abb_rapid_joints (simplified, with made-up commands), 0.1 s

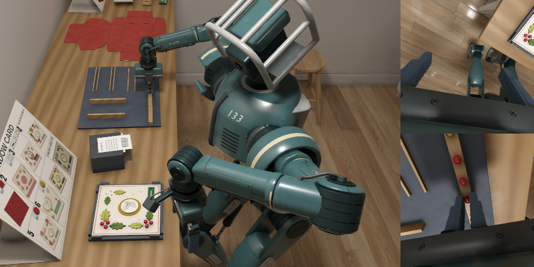R joints 94 117 -110 100 -95 74 -93, 192 -615 37, -1 0 -100, -97 24 1, 10. L joints -18 124 33 129 -58 79 -130, 323 263 259, 0 0 -100, 0 -100 0, 110. Torso joints 371. Base. Camera 527 853 1084, -28 -71 -65, -94 33 4
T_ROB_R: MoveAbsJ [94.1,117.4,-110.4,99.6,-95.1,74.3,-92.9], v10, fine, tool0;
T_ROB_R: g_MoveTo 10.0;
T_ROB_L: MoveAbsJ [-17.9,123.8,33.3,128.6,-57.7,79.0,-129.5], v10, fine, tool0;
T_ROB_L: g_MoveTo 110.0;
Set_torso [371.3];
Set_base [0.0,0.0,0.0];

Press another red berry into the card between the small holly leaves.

T_ROB_R: MoveAbsJ [93.6,117.9,-108.1,100.6,-94.8,76.2,-92.7], v100, fine, tool0;
T_ROB_R: g_MoveTo 0.0;
Set_base [-0.1,-0.2,0.0];
